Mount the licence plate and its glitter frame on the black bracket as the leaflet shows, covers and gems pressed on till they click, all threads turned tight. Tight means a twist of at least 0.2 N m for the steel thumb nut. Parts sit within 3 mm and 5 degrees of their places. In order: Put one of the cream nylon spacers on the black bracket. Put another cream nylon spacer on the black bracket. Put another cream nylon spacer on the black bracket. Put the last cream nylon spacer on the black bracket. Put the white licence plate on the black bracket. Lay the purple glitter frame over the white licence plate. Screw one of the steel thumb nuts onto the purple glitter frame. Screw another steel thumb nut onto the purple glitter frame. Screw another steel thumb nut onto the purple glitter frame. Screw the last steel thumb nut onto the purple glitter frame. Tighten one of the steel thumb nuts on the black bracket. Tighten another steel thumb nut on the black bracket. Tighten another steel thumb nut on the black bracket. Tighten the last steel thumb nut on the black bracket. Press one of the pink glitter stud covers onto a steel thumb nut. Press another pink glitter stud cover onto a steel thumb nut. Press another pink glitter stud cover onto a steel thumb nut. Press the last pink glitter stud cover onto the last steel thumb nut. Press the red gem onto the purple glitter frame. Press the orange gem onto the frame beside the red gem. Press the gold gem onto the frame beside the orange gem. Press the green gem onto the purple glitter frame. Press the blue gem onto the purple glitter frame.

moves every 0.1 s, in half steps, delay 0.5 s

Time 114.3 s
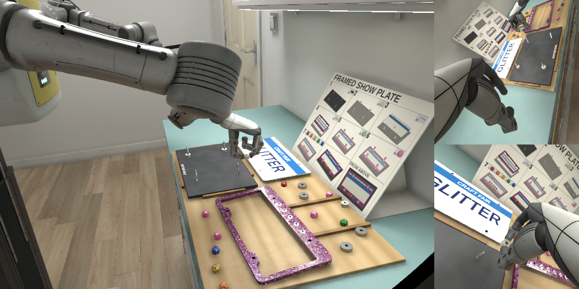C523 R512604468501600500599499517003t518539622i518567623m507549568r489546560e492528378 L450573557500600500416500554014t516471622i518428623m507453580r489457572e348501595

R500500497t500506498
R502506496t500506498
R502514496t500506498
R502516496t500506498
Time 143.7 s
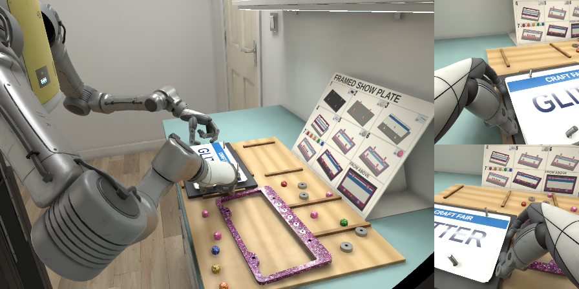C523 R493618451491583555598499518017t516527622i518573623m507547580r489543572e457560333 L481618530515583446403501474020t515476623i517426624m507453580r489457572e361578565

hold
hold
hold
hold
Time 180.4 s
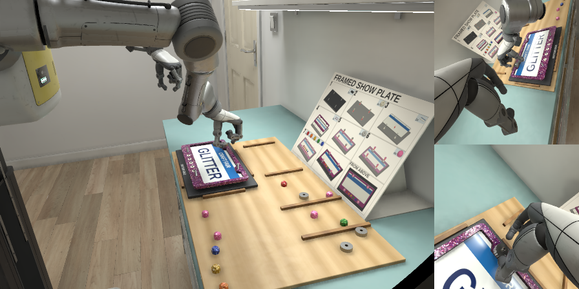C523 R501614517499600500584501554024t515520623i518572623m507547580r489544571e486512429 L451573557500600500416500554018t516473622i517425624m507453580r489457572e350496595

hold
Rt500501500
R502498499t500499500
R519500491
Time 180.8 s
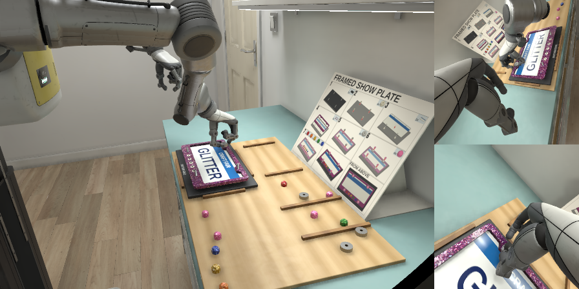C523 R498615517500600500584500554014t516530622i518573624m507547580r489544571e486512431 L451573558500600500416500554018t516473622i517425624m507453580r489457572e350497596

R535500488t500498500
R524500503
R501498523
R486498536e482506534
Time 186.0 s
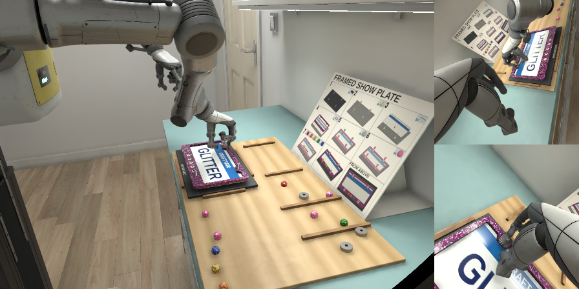C523 R496614513500600500584500554018t516529622i517579625m507547580r489544571e487511428 L451573558500600500416500554018t516473622i517425624m507453580r489457572e350496596

R485498529t501506500
R477498507t502509499
R467498481t502510499
R475498466t501504500e510494481
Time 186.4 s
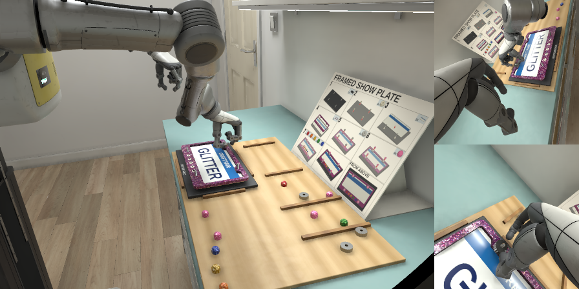C523 R501615515499600500584501554018t515525622i518571623m507547580r489544571e487515427 L451573557500600500416500554018t516473622i517425624m507453580r489457572e350496595

R492498464t500499500e510492481
R501498465i501493498e510496481
R505498469i501492497e510500478
R519500491t500499500i501490497e502500496
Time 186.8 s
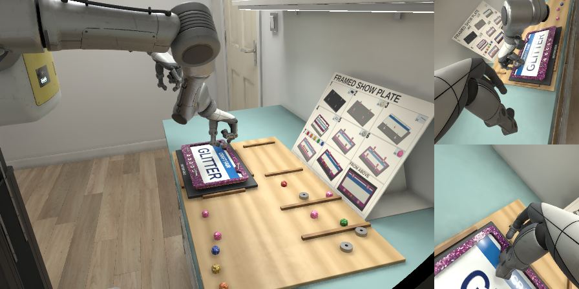C523 R497615519500600500584500554016t516528622i518573624m507547580r489544571e485515430 L451573558500600500416500554018t516473622i517425624m507453580r489457572e350496595

R530498516i501490497e493502514
R522498528e487504527
R504498529i500501500
R494496529i499503501
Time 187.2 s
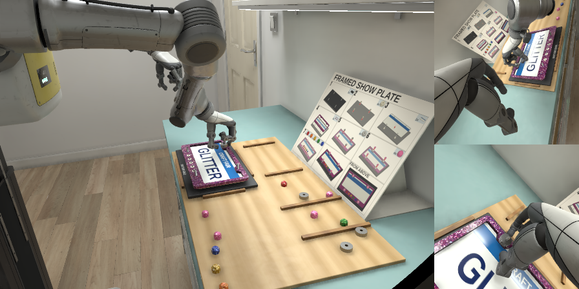C523 R496614513500600500584500554018t516529622i517580625m507547580r489544571e488514426 L451573557500600500416500554018t516473622i517425624m507453580r489457572e350496596

R485498529
R475498508t502509499i500502501
R467498481t502510499
R477498467t501505499e510494484
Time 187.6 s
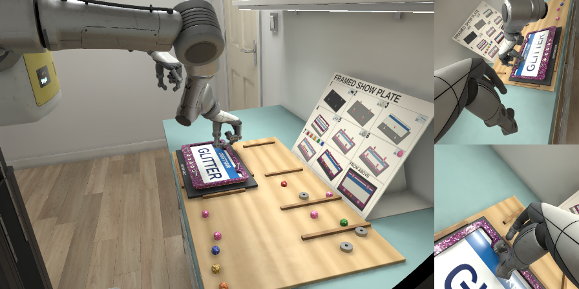C523 R501615516499600500584501554017t515525622i518570622m507547580r489544571e487514427 L451573557500600500416500554018t516473622i517425624m507453580r489457572e350496595

R492498464t500499500
R500498463i501493498
R502500469i501492498
R506500498i501490497
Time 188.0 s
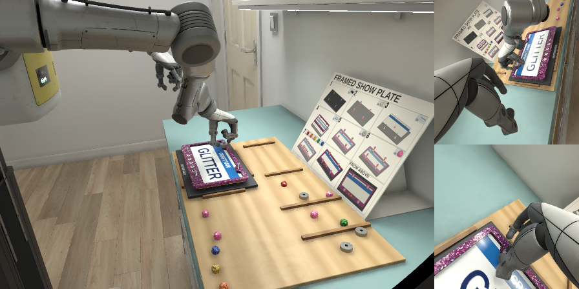C523 R497615519500600500584500554016t516528622i518573623m507547580r489544571e485515430 L451573558500600500416500554018t516473622i517425624m507453580r489457572e350496595

R508498525i501489497
R504498526
Ri501494498
Ri500497499
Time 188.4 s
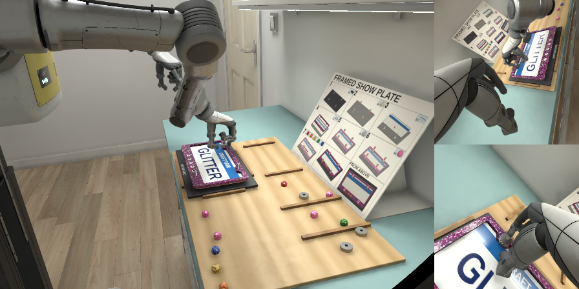C523 R496614512500600500584500554018t516529622i517580625m507547580r489544571e488514425 L451573557500600500416500554018t516473622i517425624m507453580r489457572e350496595

Ri500499500
hold
Ri500501500
R500482494t499498500i499503501e501482502
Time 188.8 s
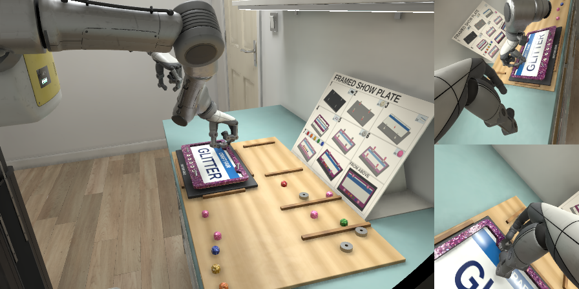C523 R498615516500600500584500554014t516528622i518570622m507547580r489544571e487515427 L451573558500600500416500554018t516473622i517425624m507453580r489457572e350496595

R507454486i499504501e509458492
R522444465i499504501e518448469
R543460433e525458441
R557480410e528474422
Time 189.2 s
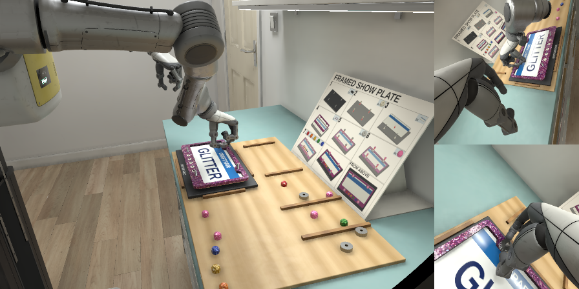C523 R498615516500600500584500554014t516528622i518570623m507547580r489544571e487515427 L451573557500600500416500554018t516473622i517425624m507453580r489457572e350496595

R560498405i500501500e524490415
R561506406500500500500e518496418
R561508406e514498419
R561506406e511502421
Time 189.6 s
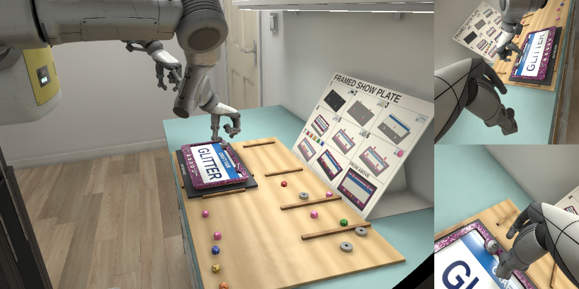C523 R501606511500600500584500554018t516526622i517574624m507547580r489544571e489508424 L451573558500600500416500554018t516473622i517425624m507453580r489457572e350496595

R560508405e507502422
R560508405e502498426
R562508403e499498429
R562506403e496502429
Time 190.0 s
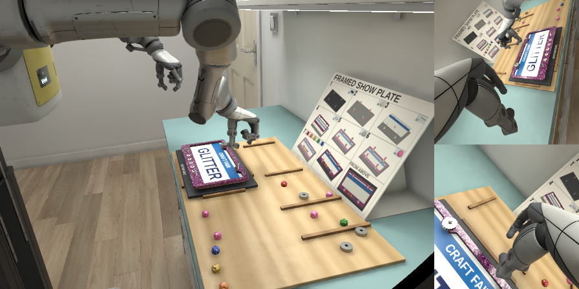C523 R515606491500600500584499554019t516526622i517576624m507547580r489544571e495504406 L451573557500600500416500554018t516473622i517425624m507453580r489457572e350496595

R560508405502500499500e494502436
R561506406e494502444
R561508406e491510444
R552518420
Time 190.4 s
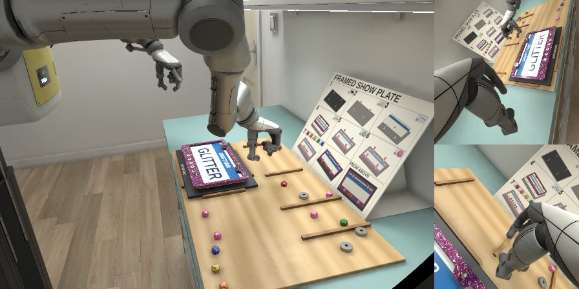C523 R528608471500600500584500554019t516526622i517576624m507547580r489544571e497504388 L451573557500600500416500554018t516473622i517425624m507453580r489457572e350496595

R535534443
R518536469
R507518486
hold
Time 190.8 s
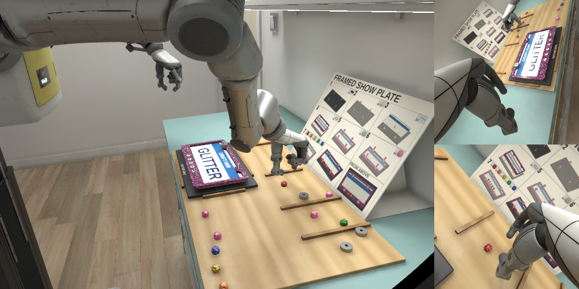C523 R542610450501600501584499554019t516526622i517576624m507547580r489544571e495504373 L451573557500600500416500554018t516473622i517425624m507453580r489457572e350496595

hold
hold
R496510498
R496522498
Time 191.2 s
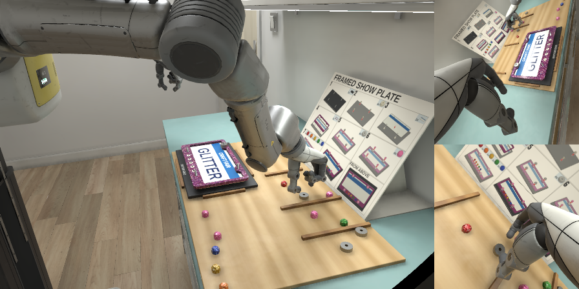C523 R549617440500600501584499554019t516526622i517576624m507547580r489544571e494510366 L451573557500600500416500554018t516473622i517425624m507453580r489457572e350496595

R496526498
R497522500
R497516500
R499506498
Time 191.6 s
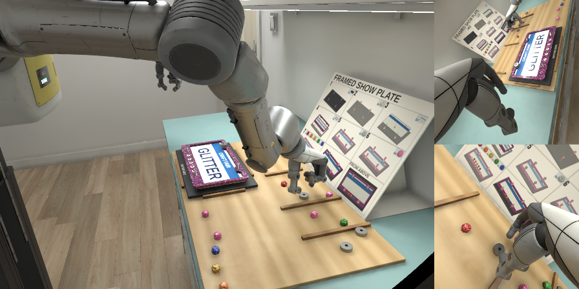C523 R549617440501600501584499554019t516526622i517576624m507547580r489544571e494510366 L451573557500600500416500554018t516473622i517425624m507453580r489457572e350496595

R497502497
hold
hold
Rt500502500i500499500
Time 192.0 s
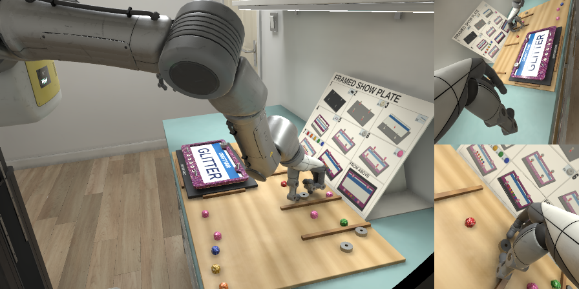C523 R549622440500600501584499554019t516526622i517576624m507547580r489544571e493515366 L451573557500600500416500554018t516473622i517425624m507453580r489457572e350496595

Rt501505500i501495500
hold
Rt501505500
Rt501505500i500495500
Rt501505500
Rt500501500i500495500
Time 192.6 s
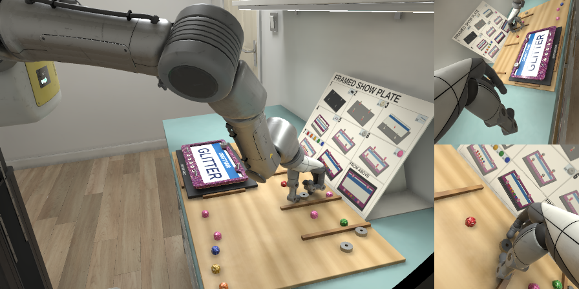C523 R549623440501600501584499554019t516526622i517575623m507547580r489544571e493517366 L451573557500600500416500554018t516473622i517425624m507453580r489457572e350496595

Rt500502499i500497499
Rt500505498i501494497m500500497r500500497
Rt500507498i501493497
Rt500506498m500500496r500500497
